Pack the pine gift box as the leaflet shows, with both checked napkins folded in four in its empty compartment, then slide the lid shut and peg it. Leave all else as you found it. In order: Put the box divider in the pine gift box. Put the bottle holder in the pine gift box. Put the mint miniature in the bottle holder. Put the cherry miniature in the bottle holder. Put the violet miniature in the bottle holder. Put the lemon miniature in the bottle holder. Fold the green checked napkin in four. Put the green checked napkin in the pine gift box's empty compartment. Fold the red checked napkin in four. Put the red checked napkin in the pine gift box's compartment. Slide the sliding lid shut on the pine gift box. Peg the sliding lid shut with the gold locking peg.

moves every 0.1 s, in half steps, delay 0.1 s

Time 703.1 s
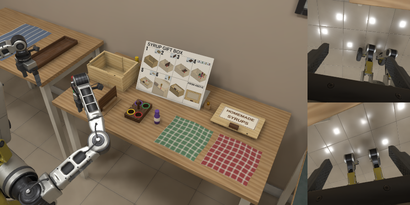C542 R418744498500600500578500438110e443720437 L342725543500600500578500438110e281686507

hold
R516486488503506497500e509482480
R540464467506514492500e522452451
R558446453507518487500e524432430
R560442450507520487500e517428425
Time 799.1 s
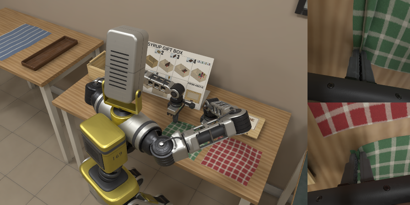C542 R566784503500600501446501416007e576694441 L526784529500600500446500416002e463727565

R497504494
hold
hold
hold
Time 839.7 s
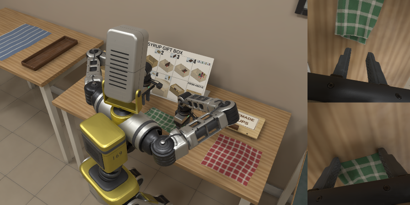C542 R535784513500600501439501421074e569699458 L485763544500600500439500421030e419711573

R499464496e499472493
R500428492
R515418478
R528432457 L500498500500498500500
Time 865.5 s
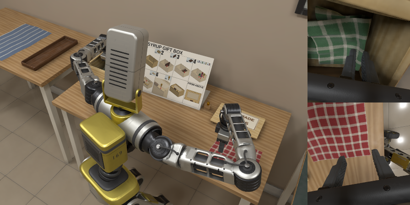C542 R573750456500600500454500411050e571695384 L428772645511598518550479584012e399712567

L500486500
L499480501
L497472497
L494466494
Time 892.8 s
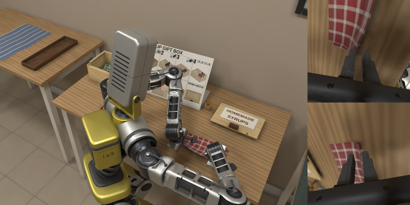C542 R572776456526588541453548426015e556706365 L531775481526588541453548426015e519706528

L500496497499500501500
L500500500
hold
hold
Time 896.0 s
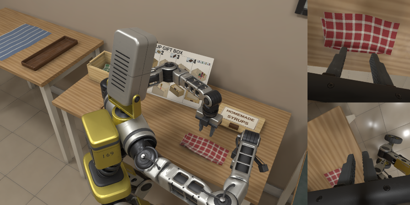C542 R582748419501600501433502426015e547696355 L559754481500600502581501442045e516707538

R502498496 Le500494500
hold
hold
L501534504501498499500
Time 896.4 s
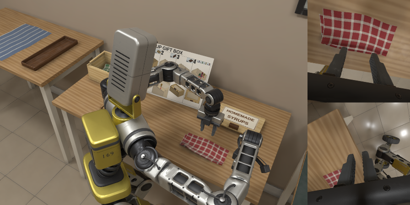C542 R583747418500600500433500426015e547696355 L560753481499600500584500446045e516706538

L501570507
L500584506500496500500
L500582506
L498580507500496500500
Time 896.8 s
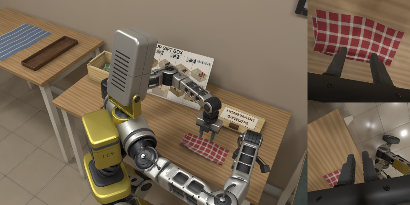C542 R583747418500600500433500426015e547696355 L560767482500600501586500448045e515713538

L497574506e493532504
L498554504
L500532503
L500524500
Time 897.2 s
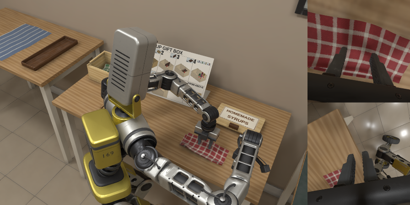C542 R583747418500600500433500426015e547695355 L560781484500600501586500449045e514720539

L501522499
L501514499
hold
hold
L500504500500500500494
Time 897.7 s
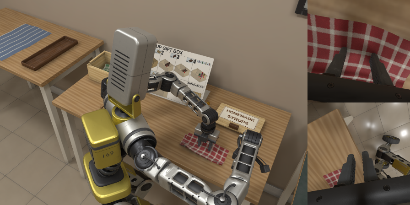C542 R583747418500600500433500426015e547696355 L560784483500600501586500449045e514722538

hold
hold
hold
L499504501499500501494
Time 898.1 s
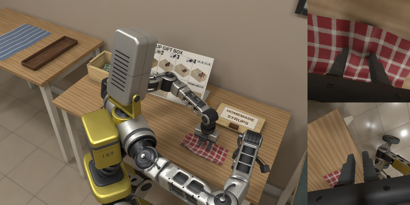C542 R583747418500600500433500426015e547696355 L560784483500600501586500449039e514722538

hold
hold
L500504500500498500494
hold
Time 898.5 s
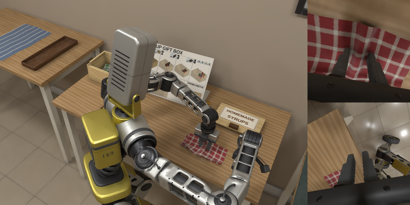C542 R583747418500600500433500426015e547696355 L560784483500600500586500449033e514722539

hold
L499504499500500500495
hold
hold
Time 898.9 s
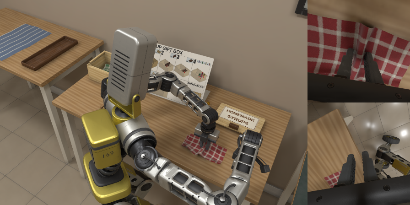C542 R583747418500600500433500426015e547696355 L560784483500600500587500450023e514722539

L500504500500502500493
hold
hold
L499504499500500500495
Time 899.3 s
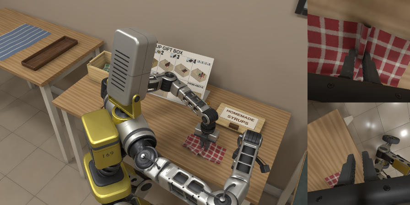C542 R583747418500600500433500426015e547696355 L560784483500600500586500449016e514722539

hold
hold
L500504500500500500497
L500504500500500500497
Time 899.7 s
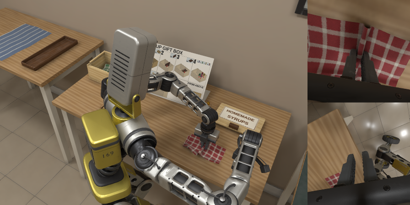C542 R583747418500600500433500426015e547696355 L560784483501600500586500449011e514722539

hold
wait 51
L500494500
L500484500
L500476497
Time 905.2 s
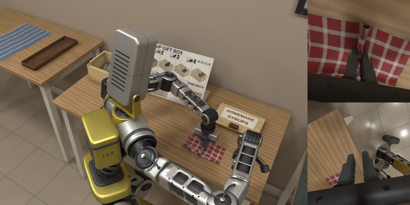C542 R583747418500600500433500426015e547696355 L560784483501600500586500449008e514722539

L499476496
L499478499
L500476500
L501472501
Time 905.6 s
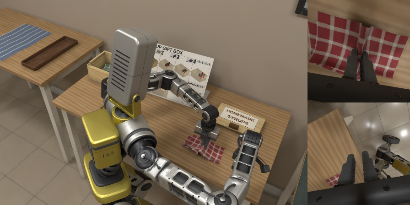C542 R583747418500600500433500426015e547696355 L560778483501600500586500449008e514720539

L500466500
L500464500
L501464501
L501464501e503476500
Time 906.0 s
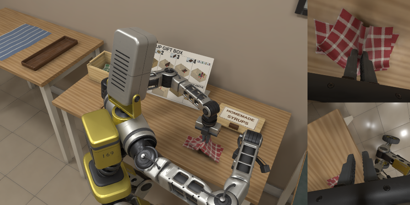C542 R583747418500600500433500426015e547696355 L560771483501600500586499449008e514717539

L500464500
L500464500
L501464499
L501466499
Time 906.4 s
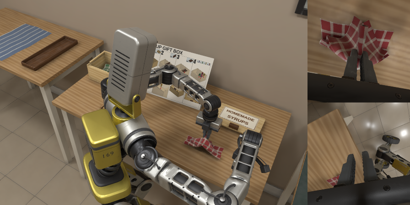C542 R583747418500600500433500426015e547696355 L560763483501600500586499449008e515712539

L500466500
L500466500
L500468500
L500480500
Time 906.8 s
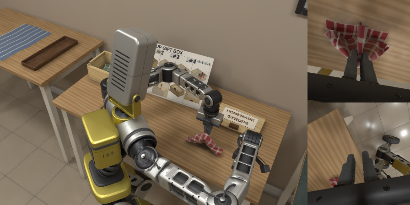C542 R583747418500600500433500426015e547696355 L560756483501600500586500449008e515708539

L500492500
hold
hold
hold
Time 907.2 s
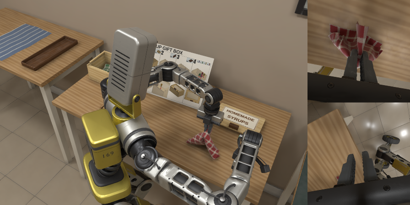C542 R583747418500600500433500426015e547696355 L560754483501600500586500449008e515707539

hold
hold
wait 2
R493506510510502510503
R485512519522504520507
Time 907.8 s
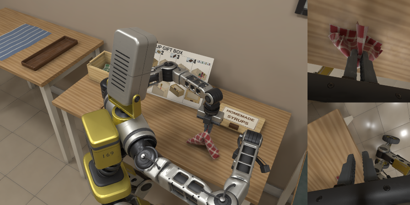C542 R582748418499600501433500426017e547696355 L560754483501600500586500449008e515707539

R484516524526504525500
R482514525525502526504
R480514525525502526500
R481512524526504525503
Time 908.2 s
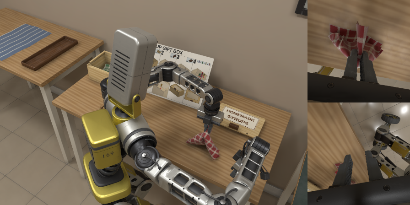C542 R579751423480596519431501428026e547698354 L560754483501600500586500449008e515707539

R483512522526504525500
R484512524526502527504
R484512524526502527500e503508503
R484512524526504525503 Le500496500
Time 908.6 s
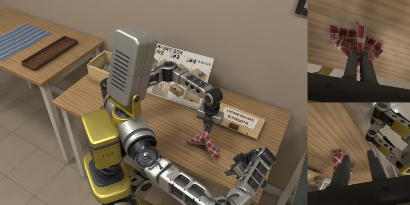C542 R575753428463585538429501429033e547702354 L560754483501600500586500449008e515707539

R485510522525504523500
R484510521525502526504
R485510522525502526500
R487508521525504523500
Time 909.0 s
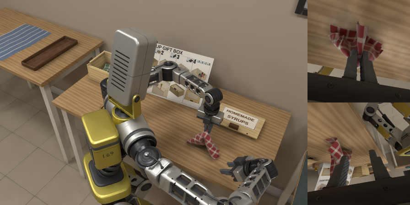C542 R571756433449567554427500431040e548704354 L560754483501600500586500449008e515707539

R493506513515502513500
R496502504506500506500
R499500501
hold
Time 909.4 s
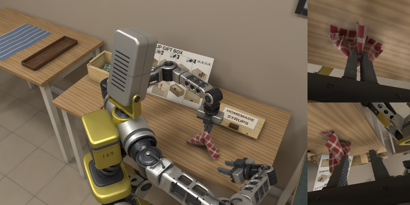C542 R570757436444557560427500432040e549707355 L560754483501600500586500449008e515707539

hold
hold
R506490500511504509508
R510480499522508517516
R511478497526512519500
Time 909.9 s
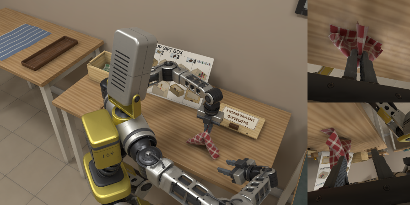C542 R571755436443551564425500434057e549707355 L560754483501600500586500449008e515707539

R513478499528512520508
R513478499528510520500
R514478500528510520508
R514478500528510520500
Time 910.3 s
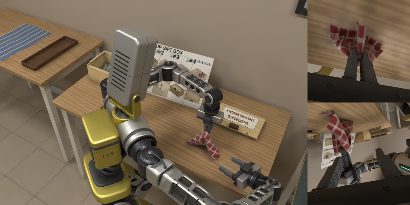C542 R573750435443528577420502440073e548711355 L560754483501600500586500449008e515707539

R514480497528512520508
R516478496528512520500
R516480496525510518500
R510488499514506512500
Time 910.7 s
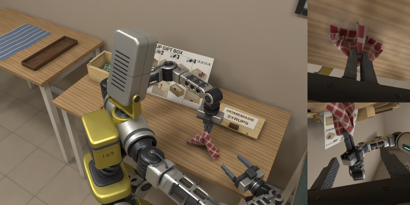C542 R577746435448502585415501448080e549714355 L560754483501600500586500449008e515707539

R503496500506502506500
hold
hold
hold
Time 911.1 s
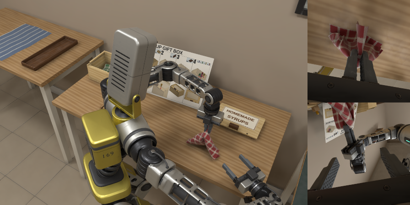C542 R578745435449496586414500449080e549716355 L560754483501600500586500449008e515707539

L493500490
L486500480
R500500500 L484502474
L484502474
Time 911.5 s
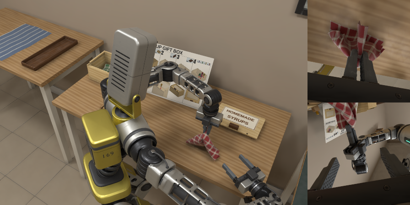C542 R578745435449496586414500449080e549716355 L558754480501600500586500449008e515707538

L485502473
L485502473
L485506473
L485508473
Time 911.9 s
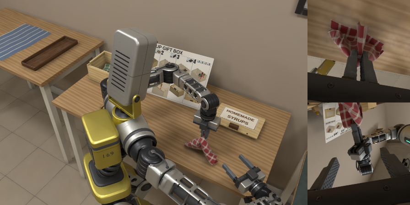C542 R578745435449496586414500449080e549716355 L555754475501600500586500449008e516707536

L484510474
L482510476
L484510474
L484508474
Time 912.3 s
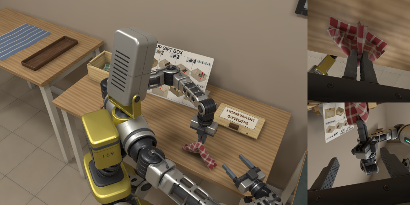C542 R578745435449496586414500449080e549716355 L551756469501600500586500449008e518708533

L486510477
L489514483
L489516483499500501500
L489516483
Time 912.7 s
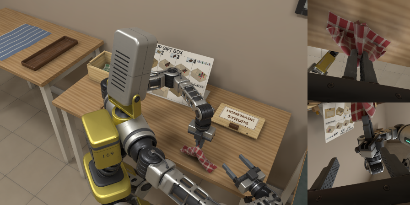C542 R578745435449496586414500449080e549716355 L548759464501600500586500449008e519710530

L489516483
L490514484
L493508490
Le502492496
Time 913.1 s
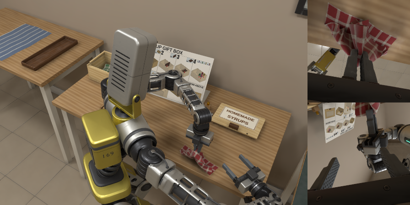C542 R578745435449496586414500449080e549716355 L546762461500600500586500449008e519712528

hold
hold
R500502500499490487497 L497510497
R500504500498480474493 L495520491
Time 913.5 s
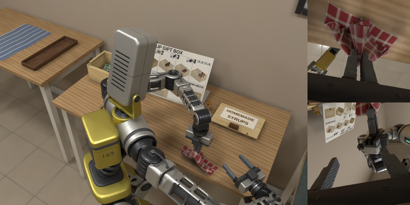C542 R577745435448497586414501448080e549716355 L546763460500600500586500449008e519711527

R500504500496478470500 L495524491
R499506499496478470497e519486523 L495524491
R500506497498478472500 L493526493
R501506499496478473497 L496526496
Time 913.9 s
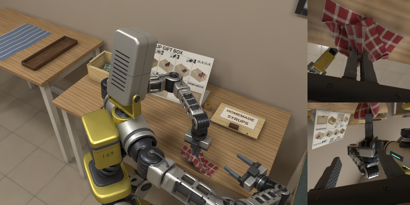C542 R577746434436512576426517435070e553714360 L545768458500600500586500449008e519714526

R501506499495478472500 L496526496
R503504497496476470496 L496524496500500500505
R503504497496476470500 L499514496
R503506497496478470497 L501504499500500500507
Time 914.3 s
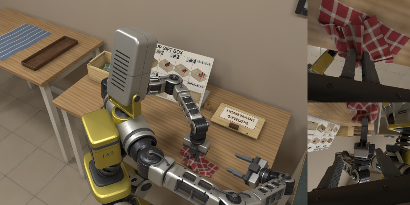C542 R578747434428528563444530423063e556712365 L544773458500600500586500449013e519717526

R503506497498478472500
R503506497498478472497 L499500501500500500510
R504506499496478470500
R503506497495478472496 L500498500
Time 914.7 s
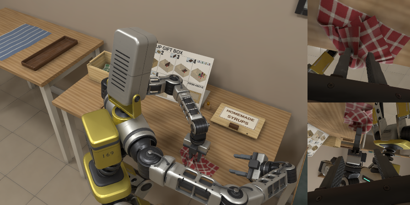C542 R579748433427546550465538414057e559709368 L544773458500600500586500449030e519717525

R504506496496478473500 L499482499
R507506496498478472497e504478510 L499466496
R506504497496476470500 L496460493e504474493
R506504500496478470497 L496464496
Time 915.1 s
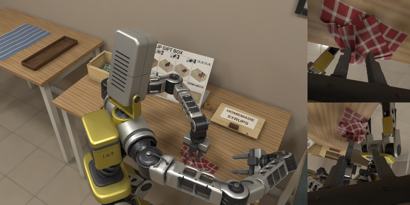C542 R580750432431563537489541409050e560706370 L544769457500600500586500449030e520716525

R497508508498478472500 L494474508500502500500
R490512515496480473500 L492490524500506500500
R485512522496480473500 L492494530500508500500
R485512525498480474495 L491494531500508500500
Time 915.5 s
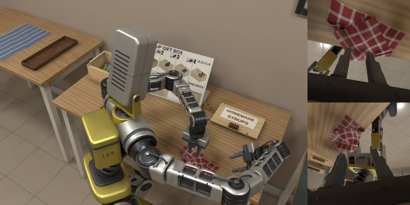C542 R579752435441577524512538408047e560702371 L542764460500600500585500447030e519712527

R485512525498480474500 L492494532500506500500
R485512525496480473500 L492494532501506501500
R487512524496480473500 L491494531501508501500
R487512524498480474495 L491494531500508500500
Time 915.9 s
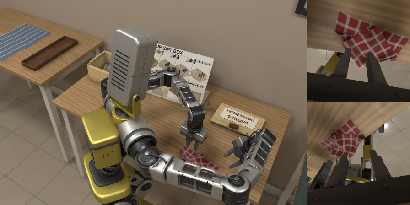C542 R576754440455588514534531411042e560699373 L540763467500600500582500443030e517712534

R487510524498478474500 L491496531500506500500
R485510525498478474500 L491496531500506500500
R485510525498480474500 L492494532500508500500
R487512527496480473495 L492494532500508500500
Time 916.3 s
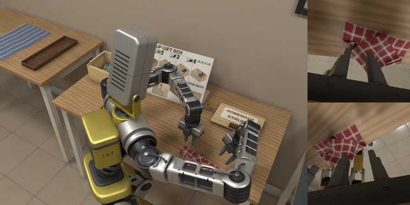C542 R572757446471596506553521418037e561697375 L538762473500600500579500438030e514711540

R488512525496480473500 L491496531500508500500
R488510525498480474500 L489496529500508500500
R490508527499480473500 L489494529501506501500
R490506527498480474500 L491494528501506501500
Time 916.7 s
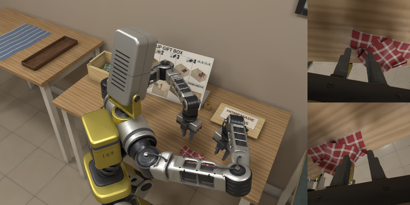C542 R570759451491600501568507427032e562695379 L536760480500600500575500434030e510711547

R494504517499488484500 L494496517
R497502506499496496503
R499500499500500500500 L501500499
R501500499501500501496
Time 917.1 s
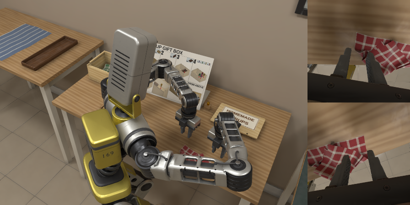C542 R569760454500600500574500432035e563694383 L535760483500600500573500432030e508711550

hold
R500500500
hold
hold
R499526501 L503526497
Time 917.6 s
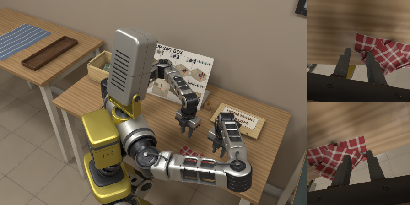C542 R569760454500600501574500432030e563694383 L535760483500600500573500432030e509711550

R496554504499498499500 L506552494500498500500
R496564504e507520516 L507564493500496500500
R496560504500496500500 L507562493e503526492
R494556506 L506562492500498500500
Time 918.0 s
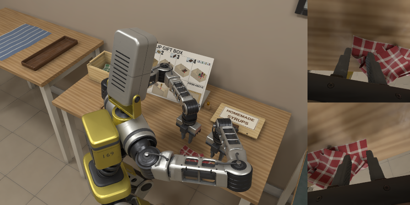C542 R568771455500600500574500433030e565697385 L537771482500600500574501433030e509716549

R493556504500498500500 L506556492499496499500
R496546501500498500500 L503546494
R499530501 L503530497
R499524499 L500524500
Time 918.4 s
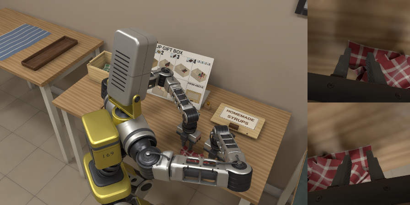C542 R567781455500600500576500435030e566702387 L538782481500600500576500435030e509722547

R500522497 L500522500
R500514497 L500512500
hold
L500506500
hold
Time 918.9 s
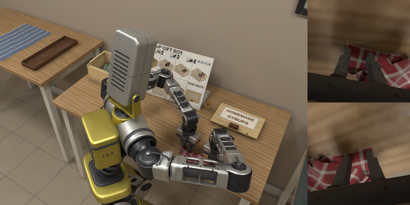C542 R567784455500600500576500435030e566704388 L538784481500600500576500435030e509724547

R501504499500500500496 L500506500500500500495
hold
R500506500
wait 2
R500506500500500500495 L500506500500500500496
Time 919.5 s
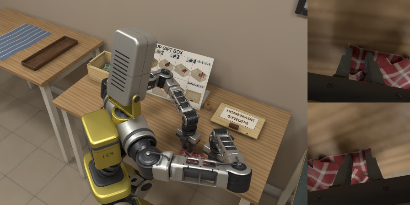C542 R567784455500600500576500435026e566704388 L538784481500600500576500435025e509724547

hold
hold
hold
R500506500499500501496 L501506499500500500495
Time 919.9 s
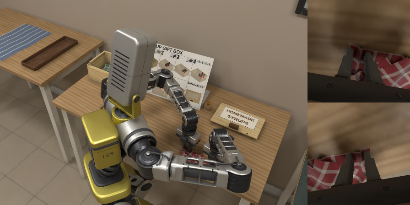C542 R567784455501600500576500435021e566704388 L538784481500600500576500435022e509724546

hold
hold
hold
R500506500500500500495 L501506501499500501496
hold
